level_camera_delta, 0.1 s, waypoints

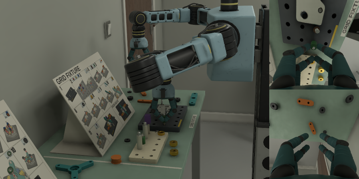R 4 445 1806, 0 100 0, -99 0 16, 27, tips 19 -21 131, 19 22 131, -19 21 131, -19 -21 131. L 85 538 1344, 0 100 0, 99 0 -10, 13, tips 19 13 131, 19 -16 131, -19 -6 127, -19 7 128. Base. Camera 596, -1 30 95, 100 5 0

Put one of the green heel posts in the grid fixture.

R500500500500500500501t500500500i500500500m500500500r500502500 L500504500500499500488t500491496i500513494m500504498r500496498 B500500500
